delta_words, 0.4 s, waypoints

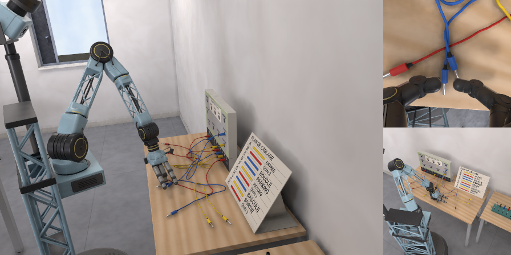R -209 857 1423, 19 97 -16, 40 -23 -89, 18, tips 0 -22 158, 30 125 157, 0 20 160, -30 125 156. Base. Camera 888, -3 37 93, 100 7 0

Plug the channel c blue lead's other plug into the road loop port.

R right 7 down 21 away 1 tipaway 0 open 1t500500500i500500500m500500500r500500500 B500500500
